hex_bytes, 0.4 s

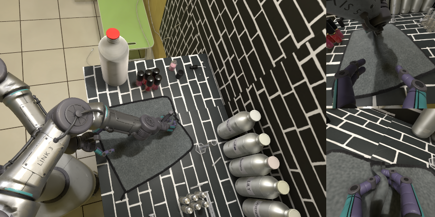R 172 732 218, 67 67 33, 60 -22 -77, 0, tips 0 -3 91, 8 6 94, -8 9 95. L -40 661 127, 78 59 20, 15 13 -98, 49, tips 0 31 96, 8 -30 97, -8 -30 96. Camera 1545, 18 92 34, 98 -19 0

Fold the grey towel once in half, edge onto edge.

8828B973479A7A7869FFF800800800800800800800800800800800800800800800693800800800800800800800800800
